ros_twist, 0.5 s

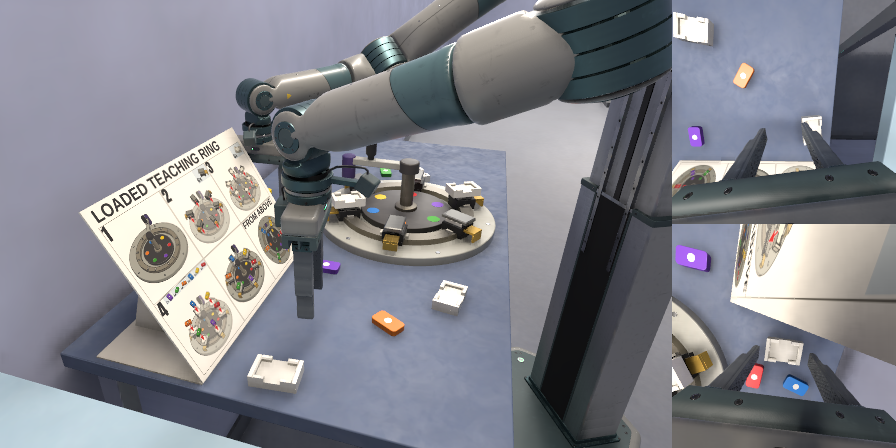R 715 -192 55, 0 0 -100, 93 -38 0, 90. L 659 253 111, -1 0 -100, 31 95 0, 64. Base. Camera 730 850 546, -16 -87 -46, -98 17 1

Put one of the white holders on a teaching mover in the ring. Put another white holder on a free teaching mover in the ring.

right_twist: {linear: {x: 0.000, y: 0.000, z: 0.000}, angular: {x: 0.00, y: 0.00, z: 0.00}}
right_gripper: {position: 0.090}
left_twist: {linear: {x: 0.079, y: 0.066, z: -0.096}, angular: {x: 0.00, y: -0.01, z: -0.05}}
left_gripper: {position: 0.064}
cmd_vel: {linear: {x: 0.000, y: 0.000}, angular: {z: 0.000}}
